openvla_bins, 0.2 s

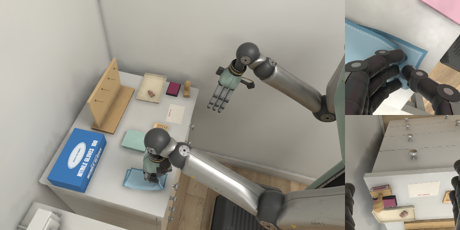R 189 -88 1045, -28 51 82, -26 78 -57, 126, tips 0 -75 145, 23 74 147, 0 74 147, -23 74 147. L -55 212 911, -5 59 81, 99 -9 13, 0, tips 0 8 144, 23 -7 146, 0 -10 147, -23 -7 146. Camera 1714, 4 -59 -81

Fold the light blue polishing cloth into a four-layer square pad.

128 128 128 128 128 128 255 128 128 128 128 128 128 128 128 128 128 128 128 126 128 119 128 128 128 1 128 128 128 128 128 128 128 128 128 128 128 128
